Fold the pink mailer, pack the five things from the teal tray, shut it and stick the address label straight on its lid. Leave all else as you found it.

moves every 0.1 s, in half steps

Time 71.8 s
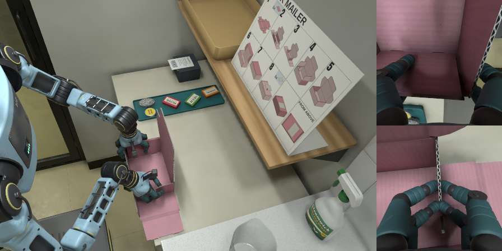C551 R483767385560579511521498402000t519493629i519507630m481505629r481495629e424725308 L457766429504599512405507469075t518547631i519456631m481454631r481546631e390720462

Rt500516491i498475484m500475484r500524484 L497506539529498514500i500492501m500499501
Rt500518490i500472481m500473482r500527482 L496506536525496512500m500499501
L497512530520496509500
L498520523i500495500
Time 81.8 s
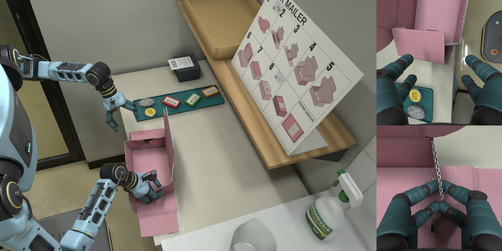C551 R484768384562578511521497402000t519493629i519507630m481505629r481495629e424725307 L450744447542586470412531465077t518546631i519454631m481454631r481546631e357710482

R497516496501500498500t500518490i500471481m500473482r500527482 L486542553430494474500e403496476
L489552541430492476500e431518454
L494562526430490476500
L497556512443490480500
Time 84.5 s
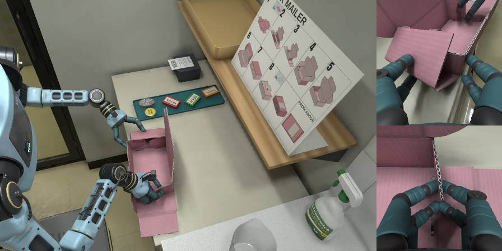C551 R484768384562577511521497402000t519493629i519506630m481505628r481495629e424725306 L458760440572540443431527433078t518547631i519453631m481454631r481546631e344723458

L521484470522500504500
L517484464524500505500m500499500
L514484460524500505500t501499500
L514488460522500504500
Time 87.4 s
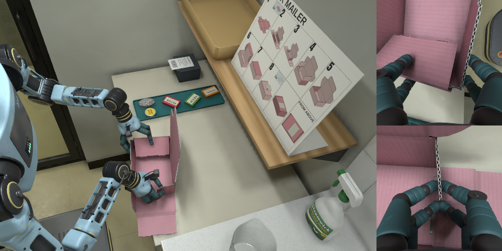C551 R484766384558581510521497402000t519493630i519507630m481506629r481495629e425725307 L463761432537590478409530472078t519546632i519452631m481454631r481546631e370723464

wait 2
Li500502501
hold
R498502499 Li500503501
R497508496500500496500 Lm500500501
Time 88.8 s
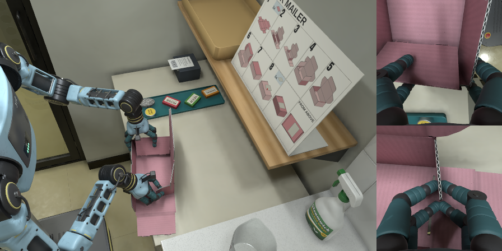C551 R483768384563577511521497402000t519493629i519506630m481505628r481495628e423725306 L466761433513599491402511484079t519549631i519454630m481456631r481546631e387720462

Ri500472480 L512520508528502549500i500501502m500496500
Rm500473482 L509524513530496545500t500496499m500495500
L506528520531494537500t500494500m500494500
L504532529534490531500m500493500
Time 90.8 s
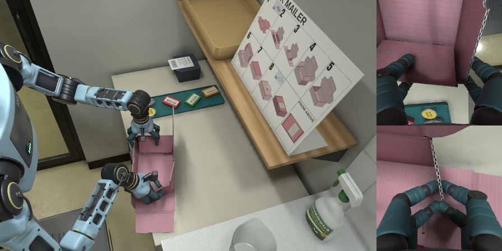C551 R484767384560579511520499402000t519494628i519507630m481505629r481495629e423725306 L468760436507600496401506484073t519546631i519457633m481451630r481546631e394718461

R501494498500500504500t500516492i500472482m500475484r500526484 L498494504464486478500i500510499
Rt500511496i500479488m500482490r500519490 L496494498473478483500i500505499m500504500
Rt500511495 L496496489484472488500i500501499
Rt500510495i500481489m500483490r500517490 L496498485492466494500t500499500i500498499
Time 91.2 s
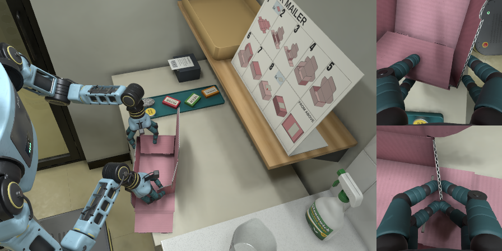C551 R484767384558580511521499402000t519493629i519507630m481505629r481495629e424725306 L468759435518597482405512470065t518545631i519463632m481453630r481546631e386720462

R498500499t500506497i500487493m500489494r500511494 L497500483497462496500i500495499
L498500481500460500500t501500500i500494499m500502501
L498500486500470500500i500493499
L498500490500482500500i500493499m500503501
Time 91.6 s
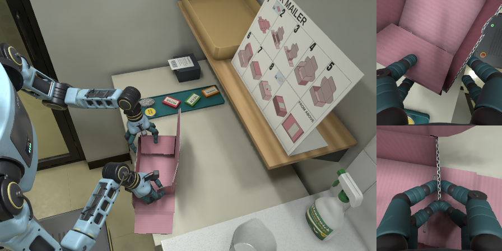C551 R484767384559580511520499402000t519493629i519507630m481506629r481495629e424725307 L468758432522597485413512452071t519545631i519458631m481452630r481546631e384723459

Lt500501500i500493500
Li500494500
Li500494500m500505501
Li500494500
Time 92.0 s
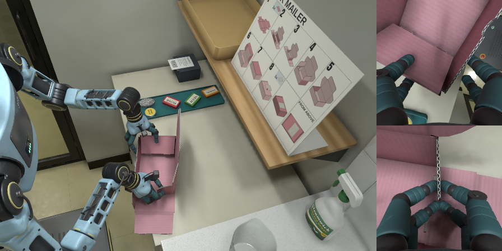C551 R484767384559580511520499402000t519493629i519507630m481506629r481495629e424725307 L468758432522596486414512450075t519547631i519455631m481452631r481546631e384723458

hold
Lm500505501
Li500495499
L499504497501496503500t499500500m500506501
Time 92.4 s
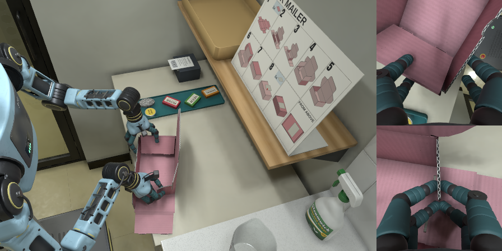C551 R484767384559580511520499402000t519493629i519507630m481506629r481495629e424725307 L468758432522596486414513450077t519547631i519453631m481452631r481546631e384723459

L500508496504490506500
L501512494505484509500
L502514492505482509500m500505500
L501514494505486513500i500497500
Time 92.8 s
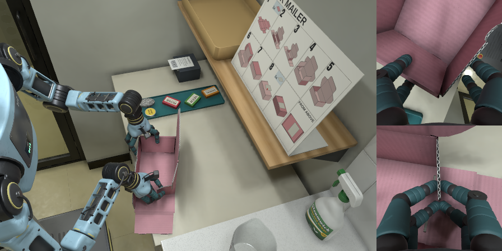C551 R484767384559580511520499402000t519493629i519507630m481506629r481495629e424725307 L468760431519598490418510444080t518548631i519451630m481455632r481546631e386723457

L502516496504492520500t501498500m500503500
L502516496505496522500i500499500m500502500
L502516496506500525500
L501514498506500525500m500501500
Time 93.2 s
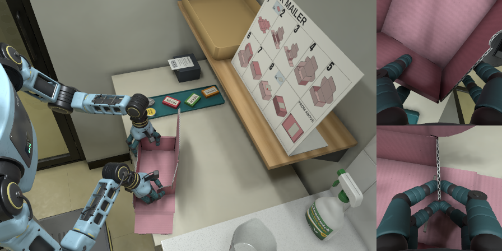C551 R484767384559580511520499402000t519493629i519507630m481506629r481495629e424725307 L468763431506600493418501442079t519547631i519452631m481455631r481546631e391722454

L503516499505500527500i500500501
L503514499505498522500t500498501m500501500
L500510500502498514500
L500506500501498507500t500497501i500498500
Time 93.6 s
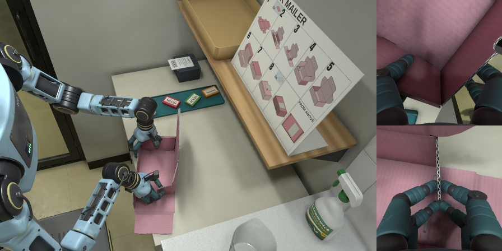C551 R484767384559580512520499402000t519493629i519507630m481506629r481495629e424725307 L468765431495600496419493442077t518547631i519454632m481454631r481546631e398719452

Lm500501500
hold
Li500497499
Lt501498500
R498504499501500498500 Li500496499
R498508499500500496500 Lm500502500
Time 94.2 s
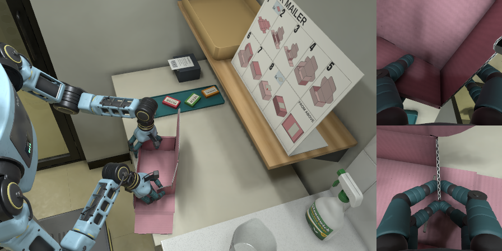C551 R484767384559580512520499402000t519493629i519507630m481506629r481495629e424725307 L468765431494600496419493442076t519546631i519454631m481453631r481546631e398719451

R496512498501500494500t500508497m500487494r500513494
R498514499499500493500t500511495i500483491m500484491r500516491 L498500504502500501500t500498499
R499518497499500493500t499513494i500480489m500480489r500519489 L500500504503500504500i500496500
R497520496t499515492i500477486m500478486r500522486 L501500507506498505500
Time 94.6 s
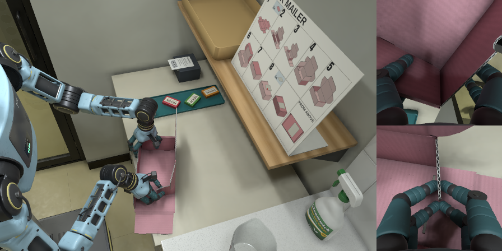C551 R484767384562577512520498402000t519493629i519507630m481505629r481495629e423725306 L468765431493600497418492443076t519545631i519454631m481453631r481546631e399719451

R497520496499500497500t500516491i500474483m500475484r500525484 L501500512510498507500t499499500
Rt500518490i500471481m500473482r500527482 L501500516514498509500m500503500
R499520497 L502500519515498509500
L501498521516496512500t500499501i500495500m500500501
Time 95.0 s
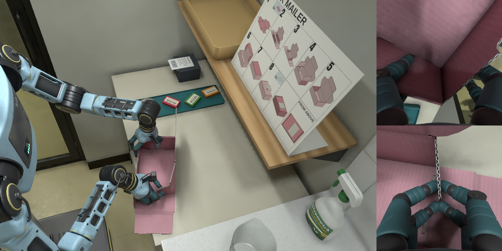C551 R484767384563577512520499402000t519493629i519506630m481505629r481495629e422725306 L468765432489599504418493443075t518547631i519456631m481455631r481546631e401717451

L502498523516496512500m500499501
L501500525515494509500i500493499m500498500
L500506524512494508500i500492499
L501512522508494506500i500490499
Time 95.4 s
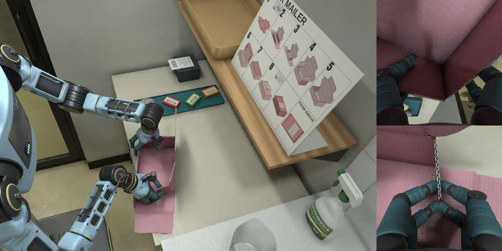C551 R484768384563577513521499402000t519493629i519506630m481504628r481495629e422725306 L468764433484598512418493444074t518548631i519458631m481454631r481546631e405715450

L499516522i500489499
L499522522t500496501i500488499
L499524522i500486499
L499526522t500496500i500485499
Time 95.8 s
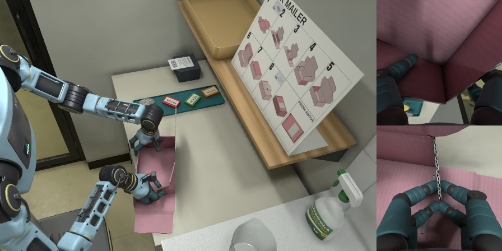C551 R484767384563577513521500402000t519493629i519506630m481504628r481494629e422725306 L468766434484598513417494445072t518547631i519459631m481453631r481546631e405715449

L499526522i500484498
Li500483498
L501518521i500482498
Li500481498
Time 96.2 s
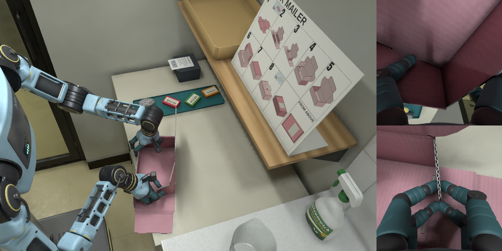C551 R484767384563577513520500402000t519493629i519506630m481504628r481495629e422725306 L468767434484598513417494445072t518546631i519458631m481453631r481546631e405715449

L501514521i500481498
Lt501498501i500480497
Li500479497
R500518496 L501514521
R502512496496500503500 L502514519i500478496
R502506496497500507500 L501514516i500478496
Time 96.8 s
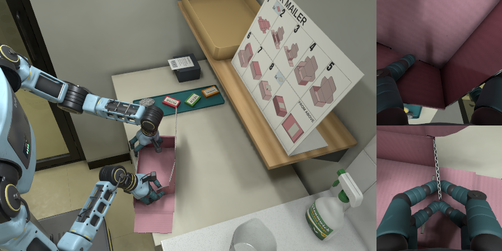C551 R484767384562577513521500402000t519493629i519506630m481504628r481494629e422725306 L468768434484598513417494445075t519546631i519455631m481453631r481546631e405715449

R504500497497500507500 L501512512i500479496
R504496495497500507500 L500508504t499499500i500483496
R504494497 L499510502504492502500t499500500
L499512502i500485496m500503501
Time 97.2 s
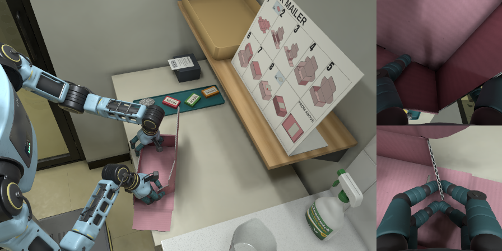C551 R484767384559580512521499402000t518493629i519506630m481505629r481495629e423725306 L468768435483598512418493443079t519545631i519450631m481451630r481546631e405716449

L498514504i500486497
L498516504m500504501
Lt501500500i500487497m500505501
Lt501500500m500506501
Lt500499500i500488498
Li500489498m500507501
Lt499499500
Lm500507502
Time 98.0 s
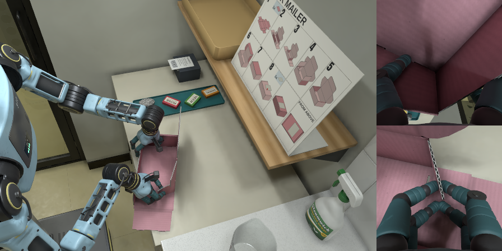C551 R485767384559580512521499402000t518493629i519506630m481505629r481495629e423725307 L469769435484598512418494443080t519547631i519451631m481452630r481546631e404716449

L497508501501500503500i500490499
L500502500499506502500t500498501
L500496500498510499500i500491499
L502492501497514496500
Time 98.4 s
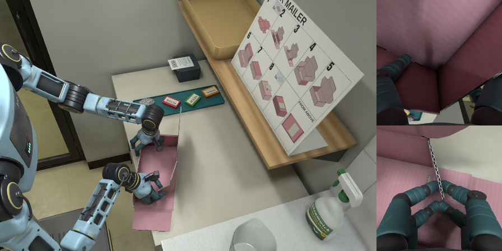C551 R485767384559580512521499402000t518493629i519506630m481504629r481495629e423725306 L469768435485598511416493446081t518546631i519449631m481455632r481546631e404716450

Rt500516491i500473482m500476484r500525484 L505490503496520494500i500493499
Rt500512494i500480487m500482489r500519489 L508490506496526489500i500495499
L510492507493530486500t500501500i500497499m500501500
L511494510493530486500i500500499
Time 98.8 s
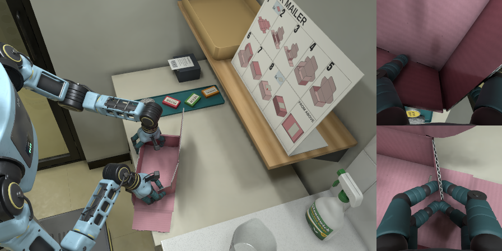C551 R485767384559580512521499402000t518493629i519507630m481505629r481495629e423725306 L470767436491599510409496458084t518546632i519446631m481458632r481546631e402716453

Rt500507497i499486492m500488494r500512494 L507496508494522489500t500501499i500502499m500498499
R498500499t500506498i499487494m500489495r500511495 Li500506500m500497499
Li500507501m500496499
Ri499487493
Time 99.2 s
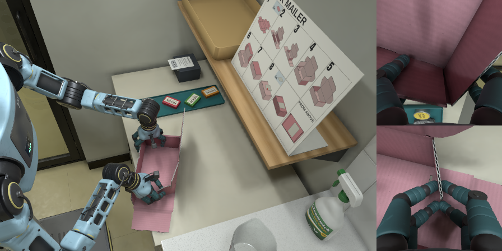C551 R485767384559580512521499402000t518493629i519507630m481505629r481494629e423725306 L472767437497600508406500467081t518546631i519450630m481455631r481546631e401716455

L500500500
hold
hold
L502484505496512489500
L504470511493524477500
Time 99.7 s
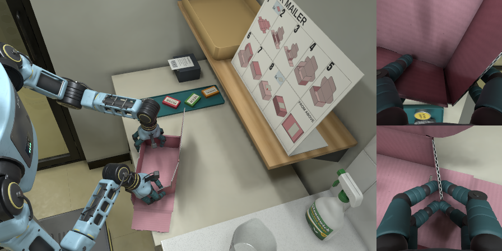C551 R485767384559580512521499402000t518493630i519507630m481505629r481494629e423725306 L472766437498600508405501468077t518547631i519453631m481454631r481546631e400716455

Rt500508496i499485492m500487493r500514493 L504460515493530468500
Rt500507497i499487493m500489494r500512494 L502456514495526464500e453504549
Ri499487493 L499454511498520462500
Ri499487493 L498456508502514463500
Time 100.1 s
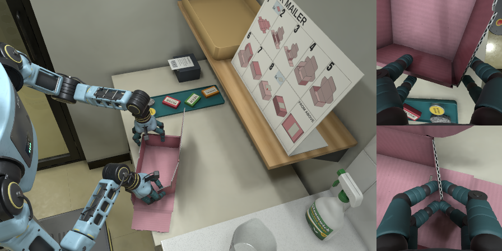C551 R485767384559580512521499402000t518493629i519507630m481505629r481494629e423725306 L473759439520598503403520483077t518547631i519453631m481454631r481546631e392717463

Ri499487493 L498468514501510474500
L501482521
L502496523
Ri499487493 L504504520
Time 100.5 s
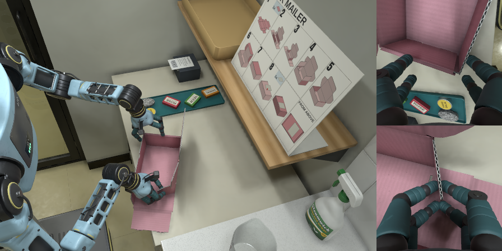C551 R485767384559580512521499402000t518493629i519507630m481505629r481494629e423725306 L474755442531595503406531488078t518547631i519453631m481454631r481546631e387717467

Ri499487493 L504508511499500502500
Ri499487493 L505510504500500504500
Ri499487493 L502510501499500506500
Ri499487493 L502512501498500508500
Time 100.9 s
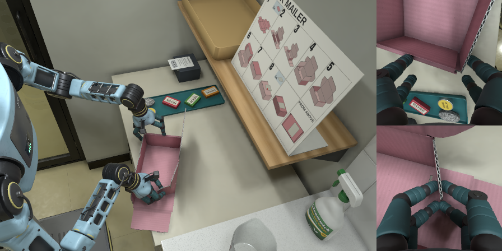C551 R485767384559580512521499402000t518493629i519507630m481505629r481494629e423725306 L475756444529596502405529488078t518547631i519453631m481454631r481546631e388717467

Ri499487493 L501510498498500508500
Ri499487493 L501512498
Ri499487493 Li500501501
Ri499487493 L501512498502500505500i500502501
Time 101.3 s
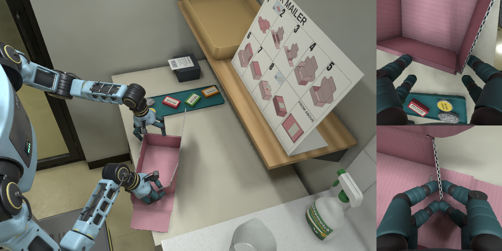C551 R484767384559580512521499402000t518493629i519507630m481505629r481494629e423725306 L475757444527596501405527487079t518547631i519452630m481454631r481546631e389717467

Ri498487493
Ri498487493 Li500503501
Ri498487493
Ri498487493 Li500503502
Ri498487493 L502502501501502507500i500504502
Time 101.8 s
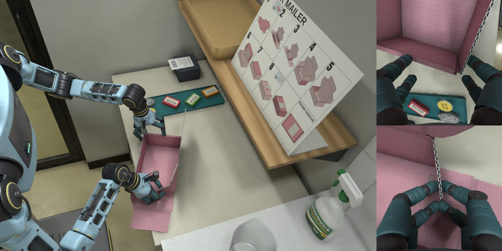C551 R484767384559580512521499402000t518493629i519507630m481505629r481494629e423725306 L475757444527596502404527488078t518547631i519452630m481454631r481546631e389717467

Ri498487494 L501486503500506509500
Ri498487494 L505472504499502511500t500487501i500514501m500512500r500489500
Rt501508496i498485492m500487493r500513493 L506462501495490511500i500512500
Rt501510495i498482490m500484491r500517491 L509460495491470509500t500488500i500510499m500512500r500489500
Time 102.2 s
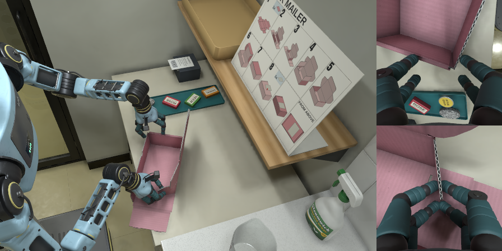C551 R485767384559580512521499402000t519493629i519507630m481505629r481494629e423725306 L476753444522598500403522485057t518536632i519463632m481463631r481538631e392715467

Rt500508496i498485492m500487493r500513493 L510466487488448507500t500495500m500505500r500490500
Rt500506497i498487493m500489494r500512494 L515472483484434506500t500496500i500505500m500505500r500495500
Ri498487494 L517476482482426505500t500499500i500501500m500501500r500499500
Ri498487493 L516482485482424500500t500493499i500510499m500511499r500491499
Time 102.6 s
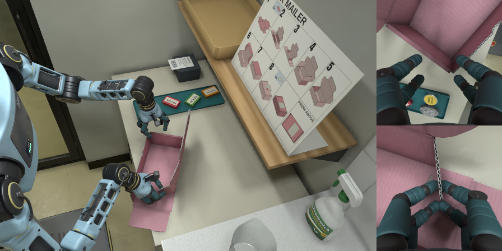C551 R485767384559580512521499402000t519493629i519507630m481506629r481494629e423725306 L479748442519598498415515449049t518532631i519467631m481467631r481533631e397716461

Ri498487494 L512490488479424497500t500495500i500505500m500505500r500495500
Ri498487494 L510500494480424491500t500495500i500505500m500505500r500495500
Ri498487494 L509506500478424485500t500498500i500504500m500504500r500496500
Ri498487494 L508510502479424483500t500489497i500517496m500517495r500483495
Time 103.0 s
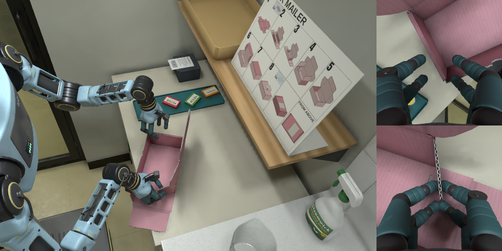C551 R485767384559580512521499402000t519493629i519507630m481506629r481494629e423725306 L482748441525597496448510415037t518526631i519473631m481474631r481526631e397719455

Ri498487493 L510512502477426483500t500499500i500501500m500501500r500499500
Rt500507497i498487493 L510516502479430483500i500499500
Ri498487493 L508522502481438484500i500494502m500493502r500507502
Ri498487494 L504538502486452487500
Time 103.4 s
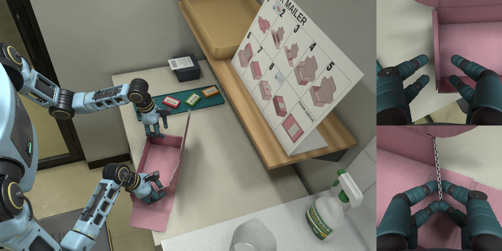C551 R485767384559580512521499402000t519493629i519507630m481506629r481494629e423725306 L484751442535593496485501401034t518525631i519475631m481475631r481525631e392723449

Ri498487494 L502556501
Ri498487494 L499564502t500495500i500505500m500505500r500495500e478508496
Ri498487493 L498556499m500505500
Ri498487493 L498540499t500495500i500505500r500495500
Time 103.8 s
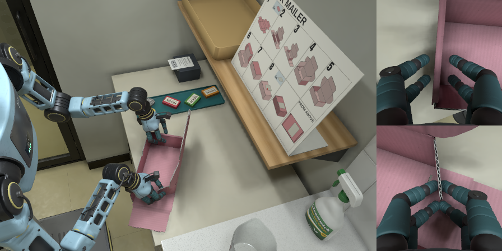C551 R485767384559580512521499402000t519493629i519507630m481506629r481494629e423725306 L485760442538593497494499400027t518521631i519479631m481479631r481522631e388725447

Ri498487493 Lt500495500i500505500m500505500r500495500
Ri498487494 Lt500495500i500505500m500505500r500495500
Ri498487494 Lt500495500i500505500r500495500
Ri498487494 Lt500495500i500505500m500505500r500495500
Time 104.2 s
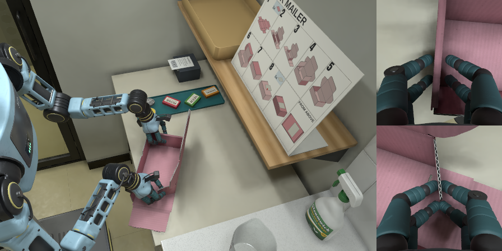C551 R485767384559580512521499402000t519493629i519507630m481506629r481494629e423725306 L485762442538592497493499400016t518516631i519484631m481483631r481516631e388725447

Ri498487493 Lt500495500i500505500m500505500r500495500
Ri498487493 Lt500495500i500505500m500502500r500495500
Ri498487493 Lt500495500i500505500m500499500r500495500
Ri498487494 Lt500495500i500505500r500495500
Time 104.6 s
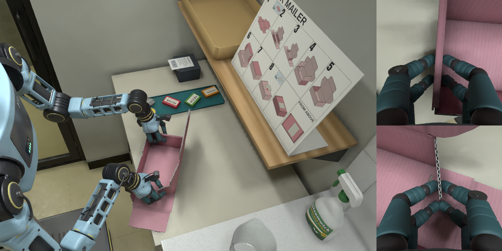C551 R485767384559580512521499402000t519493629i519507630m481506629r481494629e423725306 L485762442538592497493499400007t518511632i519488632m481484631r481511631e388725447

Ri498488494 Lt501500500i500500499r500495500
Rt500505498i499491496m500491496r500509496 Lt500501499i500500499r500495500
Rt500502500i500497499m500497499r500503499 Lt500497498i500504498m500502499r500498499
Rt500499500i500501500m500501500r500499500 Lt500488495i500517493m500515494r500487493
Rt500497500i500503500m500503500r500497500 L497500501t500480491i500529485m500527487r500475485
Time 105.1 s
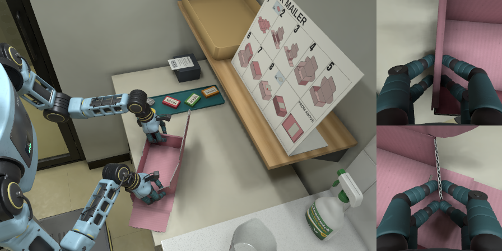C551 R485767384559580512521499402000t519492630i519508630m481507630r481493630e423725306 L485762442538592497493499400005t518509630i519488631m481486630r481507631e388725447

Rt500495500i500505500m500505500r500495500 Lt500477488i500535478m500533481r500469478
Rt500486501i500513500m500512501r500488501
Rt500489501m500512501r500488501 Lr500470479
Rt500492501i500509501m500510501r500490501 Lt500478488i500534478
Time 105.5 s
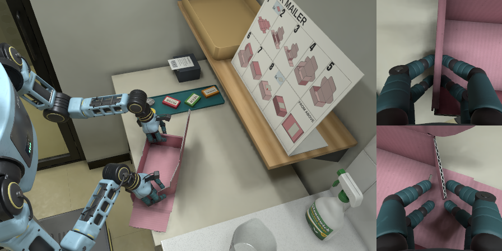C551 R485767384559580512521499402023t519480630i519519630m481517631r481483630e423725306 L485762442538592497493500400003t518508630i519489631m481487630r481506630e387725447

Rm500506501r500494501 L498498499
hold
R498496499i500501500
R498486499t500499500
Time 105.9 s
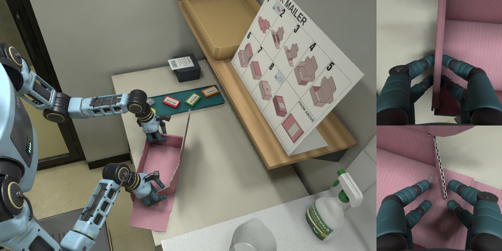C551 R485767384559580512521499402026t519479631i519521631m481521631r481479631e423725306 L485762442538592497493500400003t518508630i519489631m481487630r481506630e387725447

R496472500m500501500r500499500e510496498
R496448500e513496500
R494430499501500503500t500501500i500499500m500498499r500502499e517494501 L496498498500498500500
R487422494503498508500m500499500r500501500e514494498 L489498499500496500500
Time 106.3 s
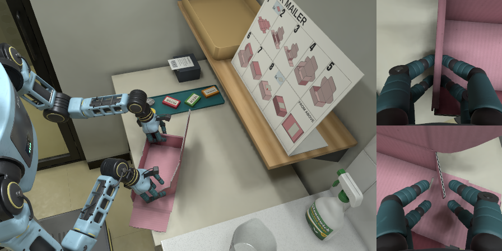C551 R484758384558580512521500402027t519478631i519521631m481521631r481479631e425724306 L484762442538592497494500400003t518508630i519489631m481487630r481506630e387725447

R479424488506496516500e514494493 L478498499500492500500
R473428483508494521500e511492490 L461498499500484500500r500471480
R471432477506492525500e512492488 L445500499500478500500
R478446476502480519500 L435500498500474500500
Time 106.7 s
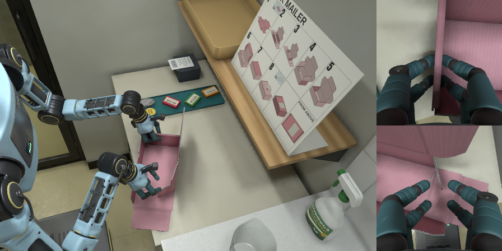C551 R480746381548586517524506403025t519479631i519521631m481521631r481479631e427723304 L478762442538592501503500400003t518508630i519489631m481487630r481506630e382727446

R487464476498464510500 L433500497500472500500
R499488475493446501500 L433500497500472500500
R506504474489434495500 L433500497500472500500
R511512472489428490500 L431500496499472502500
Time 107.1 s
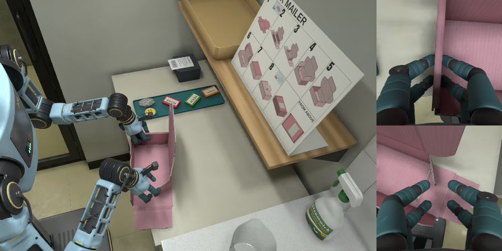C551 R479744377540588527553502415025t519479631i519521631m481521631r481479631e429719296 L467762442538592507519499402003t518508630i519489631m481487630r481506630e372729442

R513514473488424488500 L431500496499472502500
R513514473489424486500e519446432 L431500496500472500500
R513514477489424486500 L434500500502472501500e443500484
R519516487489424486500 L447500499502478501500
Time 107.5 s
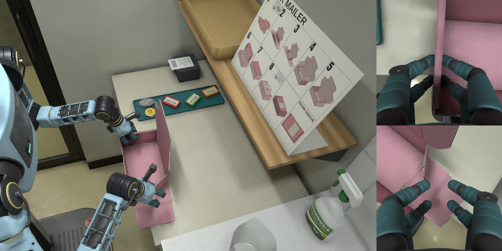C551 R481747373532587537584491447025t519479631i519521631m481521631r481479631e432711284 L455762442536592513535499406003t518508630i519489631m481487630r481506630e361730439

R525520499487424485500 L465500499499486502500
R531520510488424483500 L482500500499492502500i500535477r500471481
R529520514490428484500
R522514510493448488500
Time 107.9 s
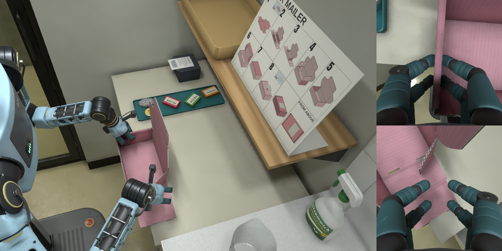C551 R486750374522587543597481488025t519479631i519521631m481521631r481479631e437706283 L452762442535593515540499408003t518508630i519489631m481487630r481506630e358730438

R509506504497472492500
hold
hold
hold
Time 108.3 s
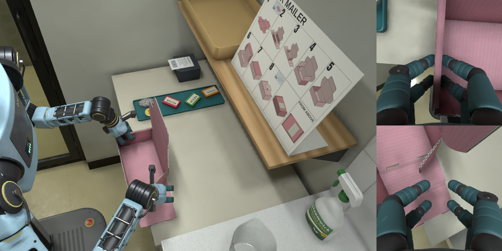C551 R487751375521587545598478496025t519479631i519521631m481521631r481479631e438705283 L452762442535593515540500408003t518508630i519489631m481487630r481506630e358730438

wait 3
R497498501 L497500501
hold
hold
R506540505500478487500 L497498501
R510576511500460476500
R491582533500460476500
